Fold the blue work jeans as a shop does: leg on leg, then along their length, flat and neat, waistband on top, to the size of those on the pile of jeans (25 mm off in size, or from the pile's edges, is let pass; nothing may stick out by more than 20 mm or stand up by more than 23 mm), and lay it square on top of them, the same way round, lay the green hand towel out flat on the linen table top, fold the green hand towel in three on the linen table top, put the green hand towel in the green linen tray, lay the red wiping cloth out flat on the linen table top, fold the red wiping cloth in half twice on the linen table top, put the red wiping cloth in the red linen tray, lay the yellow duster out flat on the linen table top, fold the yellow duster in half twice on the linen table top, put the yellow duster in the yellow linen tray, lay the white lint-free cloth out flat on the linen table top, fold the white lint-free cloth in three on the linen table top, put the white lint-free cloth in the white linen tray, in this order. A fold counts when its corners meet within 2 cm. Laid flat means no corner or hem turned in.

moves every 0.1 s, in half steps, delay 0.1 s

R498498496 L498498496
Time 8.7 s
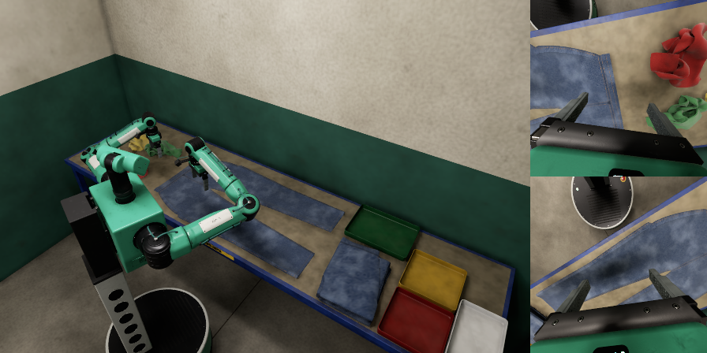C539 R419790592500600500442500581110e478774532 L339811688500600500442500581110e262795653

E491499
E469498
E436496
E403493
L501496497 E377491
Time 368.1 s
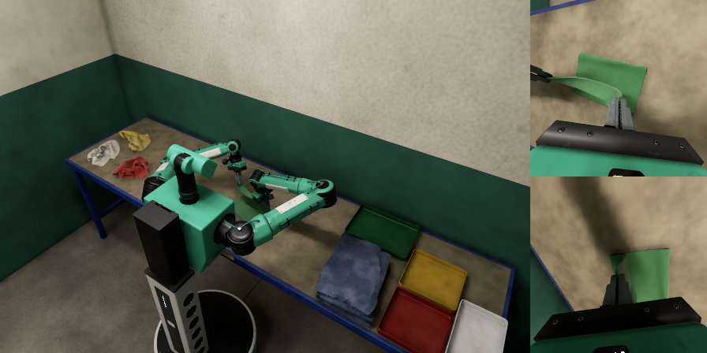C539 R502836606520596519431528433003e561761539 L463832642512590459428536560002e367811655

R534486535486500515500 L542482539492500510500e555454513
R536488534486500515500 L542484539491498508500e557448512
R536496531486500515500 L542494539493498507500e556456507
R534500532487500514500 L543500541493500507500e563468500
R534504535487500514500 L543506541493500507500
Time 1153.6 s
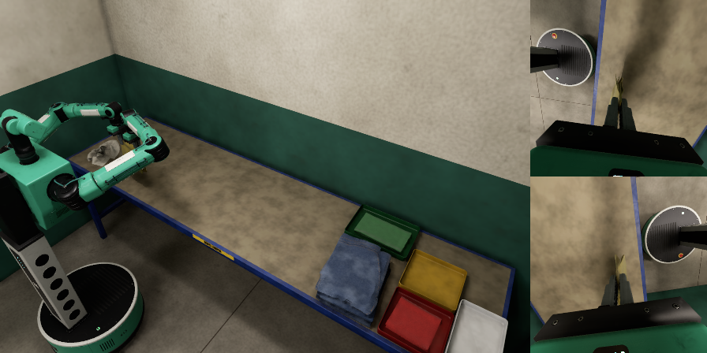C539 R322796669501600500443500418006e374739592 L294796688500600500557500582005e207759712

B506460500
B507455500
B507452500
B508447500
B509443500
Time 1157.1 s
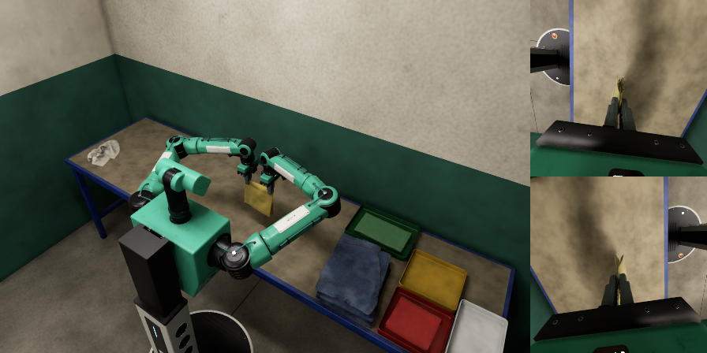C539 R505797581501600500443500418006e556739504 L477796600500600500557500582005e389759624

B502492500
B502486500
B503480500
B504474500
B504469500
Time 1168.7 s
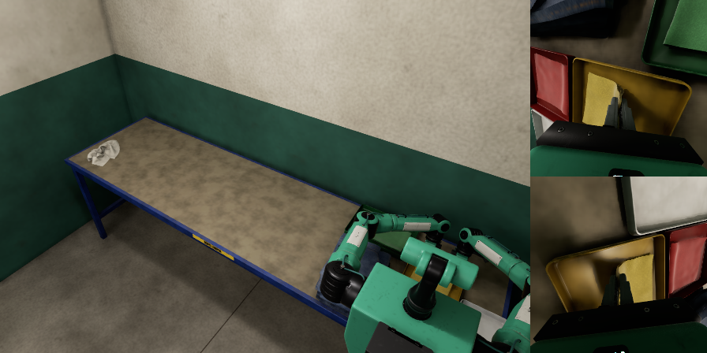C539 R711854499476591466448458425005e736777428 L683854518476591466552542575004e605789519

R509522513497500502500 L509522513497500502500
R509522513 L509522516497500502500
R508522514497500502500 L509522513497500502500
R509522513 L509522513497500502500
R508520514496500501500 L508520514
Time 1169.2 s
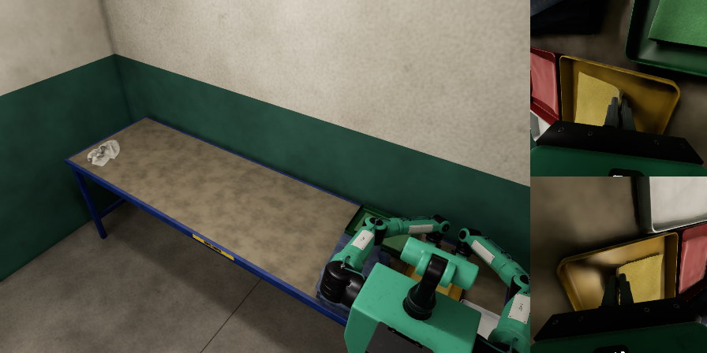C539 R714860504474589462450454427005e729783434 L686860522474589462550546573004e613792514

R508516511 L506516513
R504510509500500500500 L506510508500500500500
R502504503
L499498498
hold
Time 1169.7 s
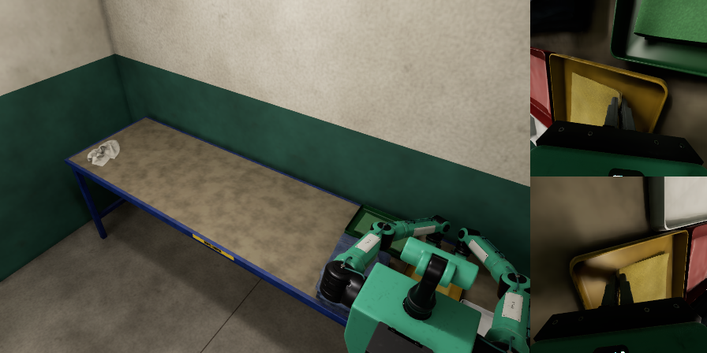C539 R716864506473588461450453427006e722787438 L688864525473588461550547572004e620793508

hold
R499496498502500499506 L497498500500500500515
R500496500502500499507 L497496500502500499508
R500494500 L499494498
R499494498502500499506 L497492500502500499506
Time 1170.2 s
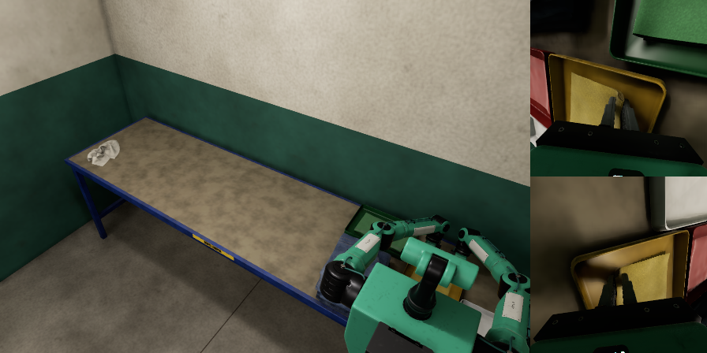C539 R716864507474589462450454427013e723787438 L688864526473589462551546573013e620793508

R499494498
R502494499502500499500 L497494500503500498500
R502494503508500494500 L501496502508500494500
R505496507513500491500e516484491 L505496507513500491500
R505498507516500488500e518482490 L505496507515500490500e483492514
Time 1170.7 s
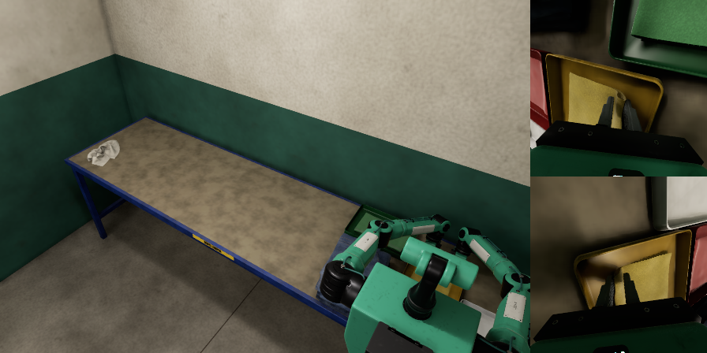C539 R717863507475590464449457426019e724785437 L689863526475590465552543574018e618793510

R506498508516500488504 L506498508516500488500e483488514
R506496508516500488500 L504498509516500488504
R506498508516500488497 L505500507516500488500
R507496507516500488500 L504496509516500488497
R506494505515500490500 L506494508515500490500
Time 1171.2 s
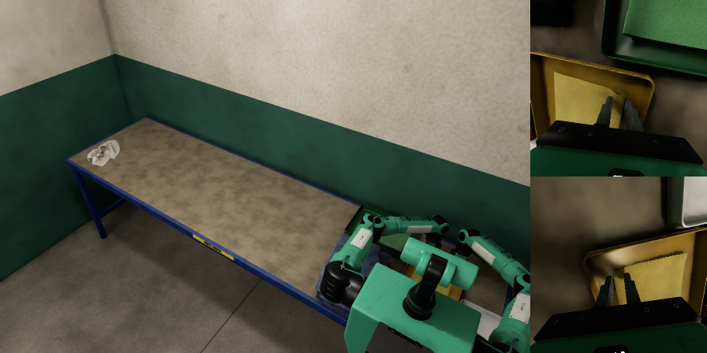C539 R719863510487597480445476420020e731780433 L691863529486597481555524580022e611790516

R504482502511500492500 L502482506511500492500
R500468500508500494503 L498468501508500494503
R500460497507500495500 L494460499505500494500
R499460496507500495504 L496458498505500494500
R499460496507500495500 L497458500507500495500
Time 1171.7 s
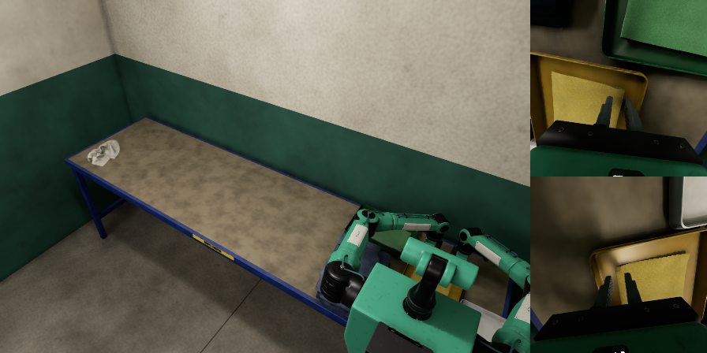C539 R720856511493599489444487418024e735775428 L691856530492599489557513581022e605787520

R501458494507500495504 L494460499507500495505
R502452486508500494500e518462480 L475454506508500494500e468472520
R504446475510500493504 L454446511510500493504
R504442470510500493500 L445442512510500493500
R505444469511500495504 L444444510510500493504
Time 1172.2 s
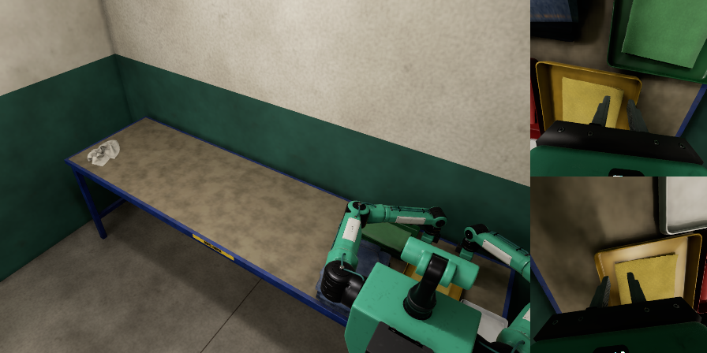C539 R721844507499600497443497418032e741766422 L685844532498600498557503582031e595779526

R508444470511500495500 L446446514510500493500
R508446470510500493504e519464465 L446446514510500493504
R506446471510500493500e516462467 L448444512508500494500
R506448471508500494500 L449446511508500494500
R505464482505500497500 L467466506
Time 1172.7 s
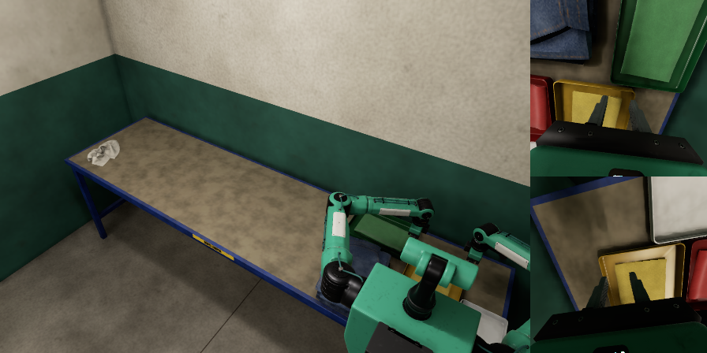C539 R723829500505600507443509418040e748756410 L671829536505600507557491582039e576772532

R500488493 L490488500502500499500
hold
hold
hold
hold
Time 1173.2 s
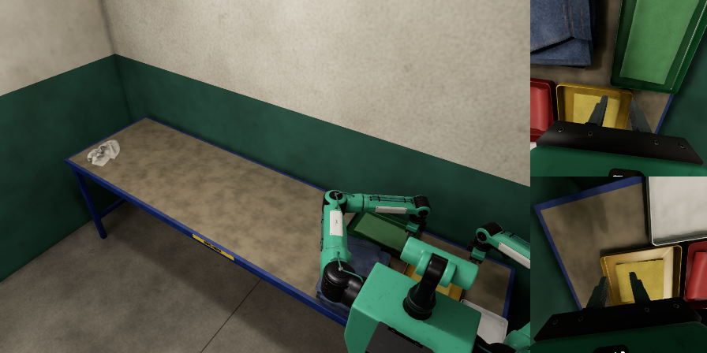C539 R724827499505600508443510418040e750753407 L668826537506599509557490582039e572770532

hold
R498498497
L499498498
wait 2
B500501500
B500505500
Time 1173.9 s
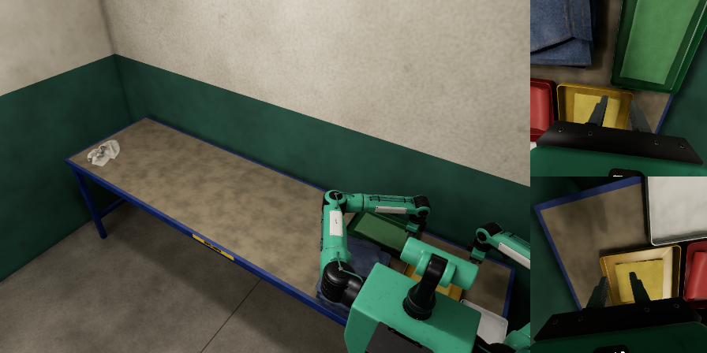C539 R723827498506600508443510418040e750753407 L668826536506599509557490582039e571770532

B499511500
B499517500
B499522500
B498528500
B498533500
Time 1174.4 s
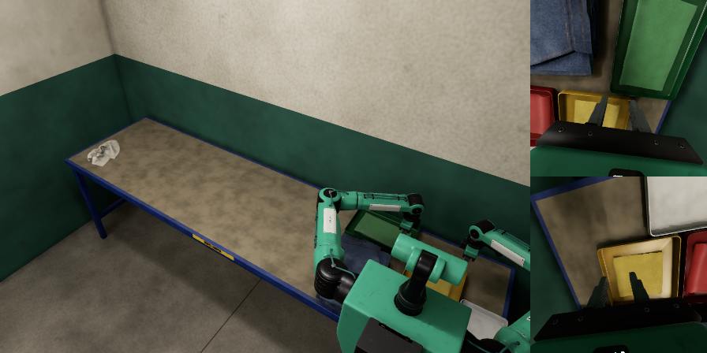C539 R716827502505600508443510418040e744753410 L661826541506599509557490582039e566770536

B498537500
B498542500
B497548500
B497553500
B496557500
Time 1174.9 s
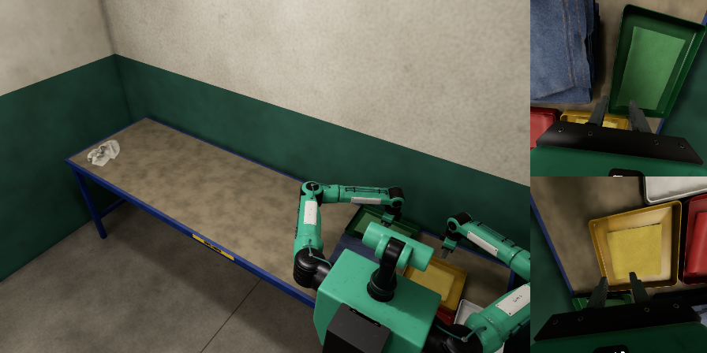C539 R697827514505600508443510418040e726753421 L642826552506599509557490582039e548770547

B496559500
B496562500
B497565500
B496568500
B496570500
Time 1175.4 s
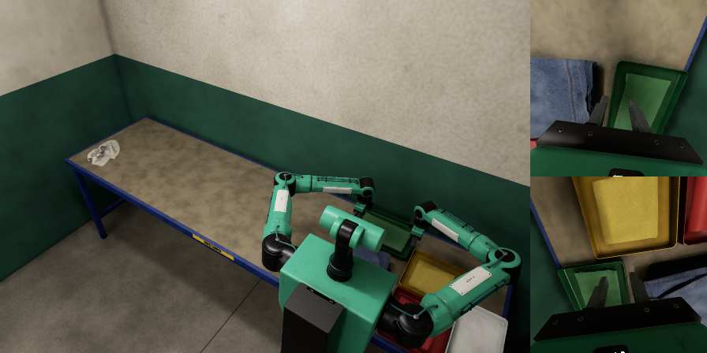C539 R668827532505600508443510418040e698753439 L613826570506599509557490582039e520770564

B496572500
B496573500
B495574500
B495574500
B496575500
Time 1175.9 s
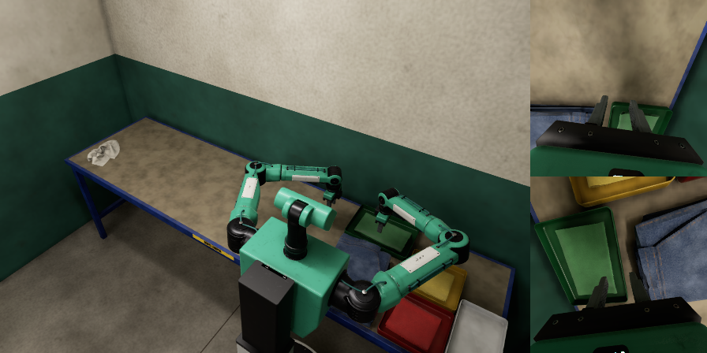C539 R635827553506600508443510418040e665753459 L580826591506599509557490582039e487770585

B496574500
B496573500
B495572500
B496570500
B496567500
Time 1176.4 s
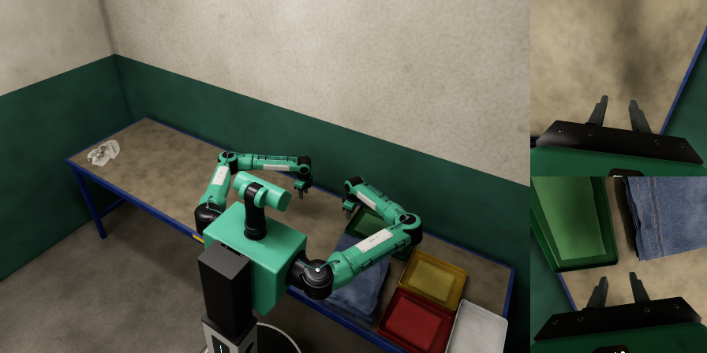C539 R604827572506600508443510418040e631753480 L549826610506599508557490582039e452770606

B496564500
B496561500
B497559500
B497555500
B497550500
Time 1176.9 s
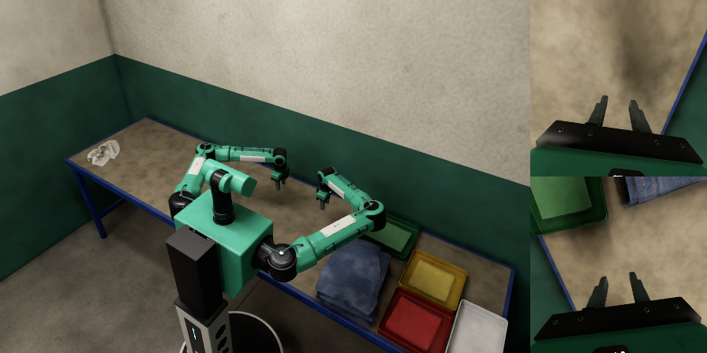C539 R572826591506600508443510418040e601753498 L517826630506599509557490582039e423770624

R500498497 B497545500
B497541500
B498536500
B498531500
B499525500
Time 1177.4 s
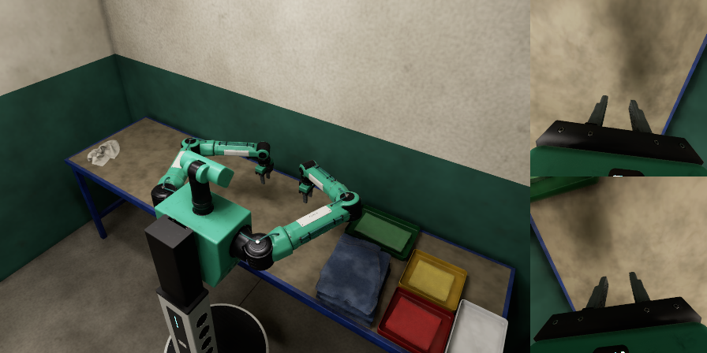C539 R553826603506600508443510418040e581753511 L498826642506599508557490582039e403770637

B499520500
B499514500
B499509500
hold
B500504500
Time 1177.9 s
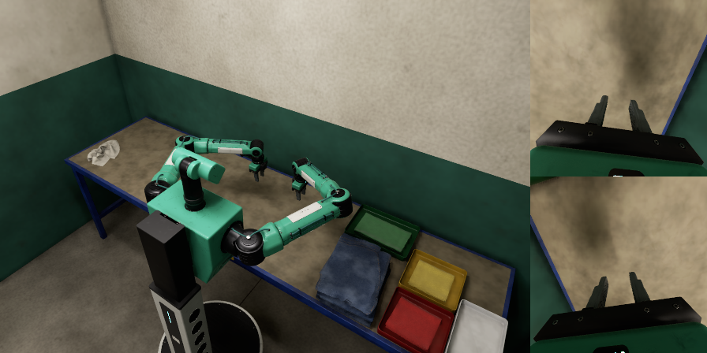C539 R546826608506600508443510418040e572753516 L490826646506599508557490582039e394770642

B500508500
B499514500
B499520500
B498526500
B498531500
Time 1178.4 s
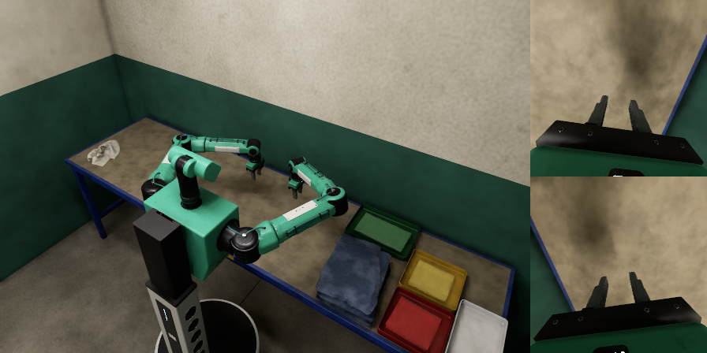C539 R540827611505600508443510418040e567753519 L485826650506599509557490582039e389770645

B498536500
B498540500
B497545500
B497550500
B497554500
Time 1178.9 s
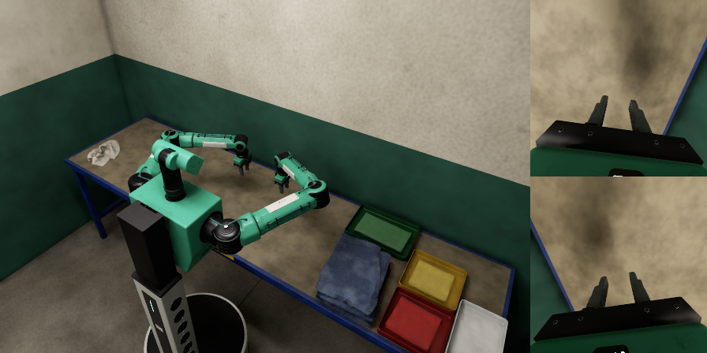C539 R522827623505600508443510418040e550753530 L467826661506599509557490582039e372770656

B497558501
B496561501
B496564500
B496567500
B496570500
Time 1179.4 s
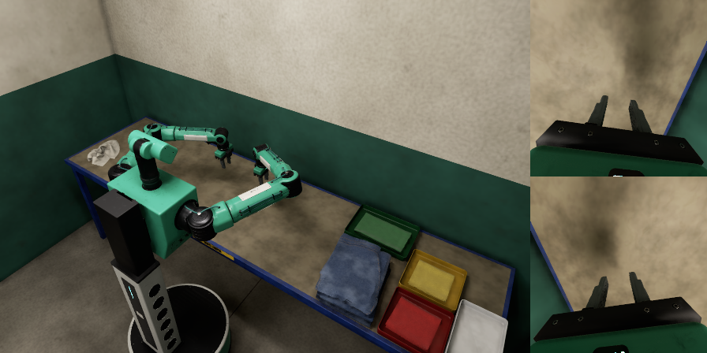C539 R494827640505600508443510418040e523753547 L438826678506599509557490582039e345770672

B496571500
B496573500
B495574500
B495575500
B496574501
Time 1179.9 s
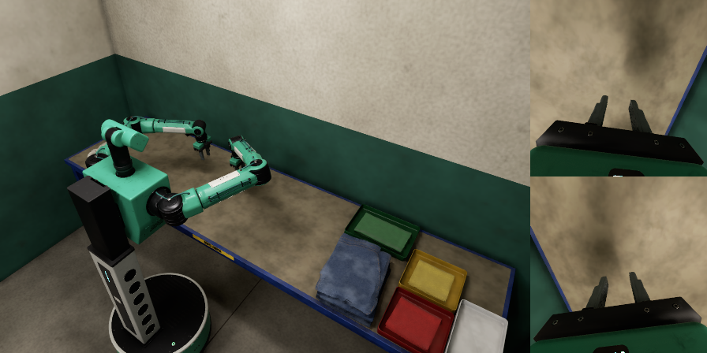C539 R460827661505600508443510418040e490753567 L405826699506599509557490582039e312770693

B496574501
B496574500
B496571500
B496571500
B496568500
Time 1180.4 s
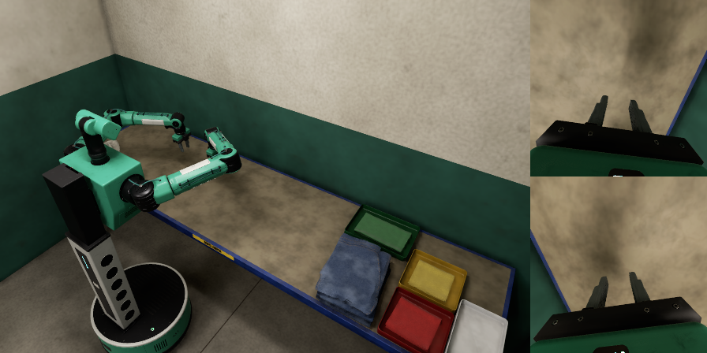C539 R426827682506600508444510418040e456753589 L371826720506599508557490582039e277770714

B496567500
B496563500
B496560500
B496556500
B497552501
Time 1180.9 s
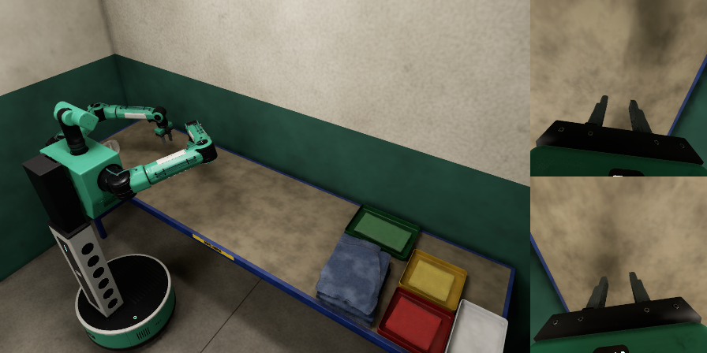C539 R396826700506600508444510418040e426753607 L341826738506599508557490582039e247770732

B497548501
B498543500
B498539500
B498534500
B498528500
